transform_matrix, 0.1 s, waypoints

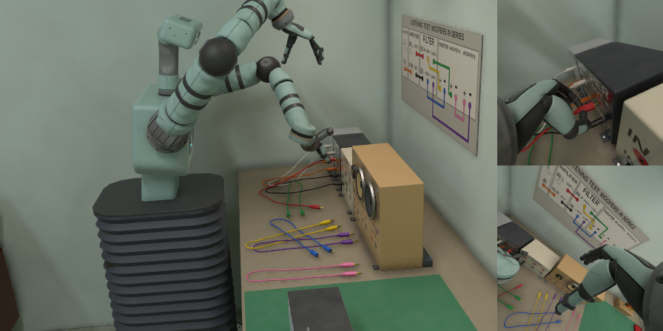R 456 -141 1305, -5 10 -99, 100 -7 -6, 81, tips 13 -10 103, 18 89 104, 3 90 105. L 559 117 903, 52 2 -86, 3 -100 0, 3, tips 15 -27 90, 15 -47 91, 5 -38 52. Base. Camera 293 -1737 1562, -1 94 -33, 100 -2 -9
right matrix: 0.072 0.996 -0.055 0.456 0.992 -0.066 0.104 -0.141 0.100 -0.062 -0.993 1.305; gripper: 0.081; thumb: 0.013 -0.010 0.103; index: 0.018 0.089 0.104; middle: 0.003 0.090 0.105
left matrix: 0.855 0.029 0.517 0.559 0.024 -1.000 0.017 0.117 0.517 -0.002 -0.856 0.903; gripper: 0.003; thumb: 0.015 -0.027 0.090; index: 0.015 -0.047 0.091; middle: 0.005 -0.038 0.052
base: 0.000 0.000 0.000

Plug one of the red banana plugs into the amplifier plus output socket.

right matrix: 0.072 0.996 -0.053 0.456 0.992 -0.066 0.104 -0.141 0.100 -0.060 -0.993 1.305
left matrix: 0.838 0.064 0.542 0.560 0.055 -0.998 0.033 0.115 0.543 0.002 -0.840 0.902; gripper: 0.001; thumb: 0.015 -0.034 0.088; index: 0.017 -0.042 0.089; middle: 0.005 -0.037 0.053
base: 0.000 0.001 0.000
